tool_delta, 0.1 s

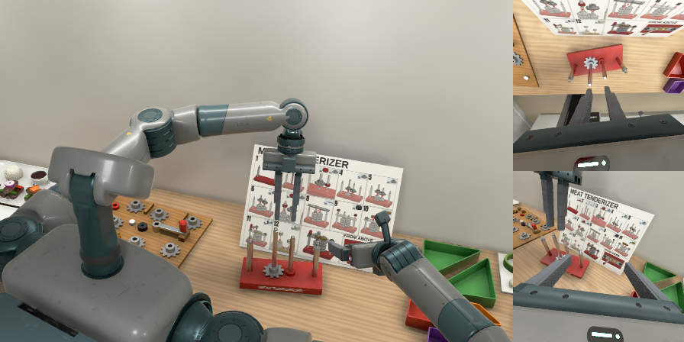R 270 941 1074, -14 54 83, 99 0 17, 128. L 97 945 1184, -3 94 -34, 99 0 -10, 30. Base. Camera 1169, 1 57 82, 100 -2 0

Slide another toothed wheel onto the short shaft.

R500500500500500500500 L502452487500500500500 B500500500
